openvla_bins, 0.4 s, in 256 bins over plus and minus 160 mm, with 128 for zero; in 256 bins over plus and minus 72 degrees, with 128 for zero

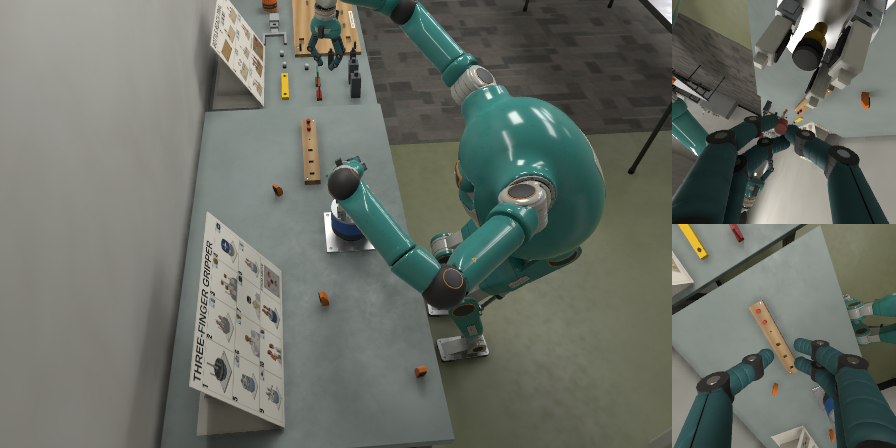R -28 -486 1530, 1 64 77, 94 25 -22, 22, tips 0 -20 146, 12 19 147, -12 19 147. L 26 -145 1325, 3 -26 97, -90 41 14, 0, tips 0 9 145, 12 -14 147, -12 0 143. Base. Camera 1153, 0 -64 -77

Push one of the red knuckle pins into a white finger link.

128 128 128 128 128 128 44 128 128 128 128 128 128 128 128 128 124 155 88 167 127 125 0 128 128 128 128 128 128 128 128 128 128 128 128
